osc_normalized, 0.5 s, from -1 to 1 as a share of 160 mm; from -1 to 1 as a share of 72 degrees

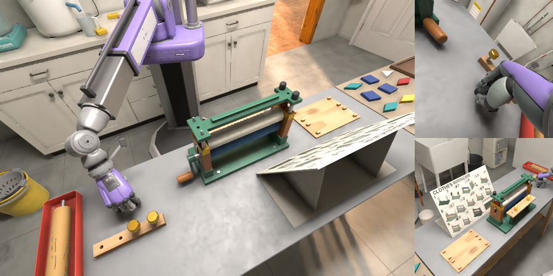R 750 -30 22, 0 0 -100, 78 62 1, 15, tips 15 31 123, 24 61 123, 6 61 123, -9 31 78, -18 32 70. Base. Camera 991 240 586, -65 -4 -76, 2 100 -7

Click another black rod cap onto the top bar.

[-0.004, -0.002, -0.017, 0.000, 0.000, 0.000, 1.00, 0.005, 0.063, -0.020, -0.006, -0.016, -0.004, 0.000, -0.020, -0.011, 0.002, -0.006, -0.022, 0.011, -0.007, -0.027, 0.000, 0.000, 0.000]
